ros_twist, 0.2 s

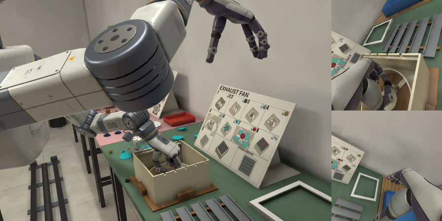R 623 -123 1260, 0 0 -100, 100 0 0, 96, tips 15 -12 123, 21 106 124, 4 106 125, -13 107 122, -28 104 102. L 476 84 859, 2 -1 -100, -86 52 -3, 3, tips 18 -33 106, 18 -59 108, 6 -45 63, -10 -43 56, -22 -42 51. Base. Camera 353 -762 1346, 14 95 -29, 98 -17 -8

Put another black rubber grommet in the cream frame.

right_twist: {linear: {x: 0.000, y: 0.000, z: 0.000}, angular: {x: 0.00, y: 0.00, z: 0.00}}
right_gripper: {position: 0.096}
right_thumb: {thumb_x: 0.000, thumb_y: 0.000, thumb_z: 0.000}
right_index: {index_x: 0.000, index_y: 0.000, index_z: 0.000}
right_middle: {middle_x: 0.000, middle_y: 0.000, middle_z: 0.000}
right_ring: {ring_x: 0.000, ring_y: 0.000, ring_z: 0.000}
right_little: {little_x: 0.000, little_y: 0.000, little_z: 0.000}
left_twist: {linear: {x: 0.007, y: 0.002, z: -0.011}, angular: {x: 0.06, y: 0.02, z: 0.00}}
left_gripper: {position: 0.000}
left_thumb: {thumb_x: 0.000, thumb_y: 0.000, thumb_z: 0.000}
left_index: {index_x: 0.000, index_y: 0.000, index_z: 0.000}
left_middle: {middle_x: 0.000, middle_y: 0.000, middle_z: 0.000}
left_ring: {ring_x: 0.000, ring_y: 0.000, ring_z: 0.000}
left_little: {little_x: 0.000, little_y: 0.000, little_z: 0.000}
cmd_vel: {linear: {x: 0.000, y: 0.000}, angular: {z: 0.00}}
